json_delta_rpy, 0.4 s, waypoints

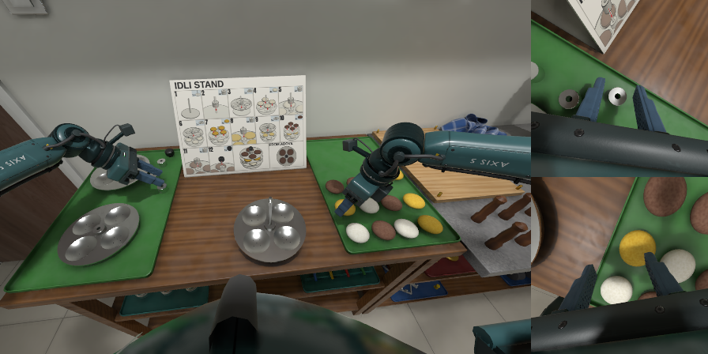R 421 -256 66, 16 13 -98, 60 -80 0, 64. L 581 264 60, 21 -58 -79, -94 -34 0, 39. Base. Camera 111 -9 478, 72 -8 -69, -11 -99 0

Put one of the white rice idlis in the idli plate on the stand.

{"right": {"position": {"x": 29.1, "y": -84.5, "z": -11.3}, "rotation": {"roll": -7.4, "pitch": 9.4, "yaw": 2.2}}, "left": {"position": {"x": 0.0, "y": -0.1, "z": 0.0}}, "base": {"forward": -0.2, "left": -0.2, "turn_left": 0.0}}
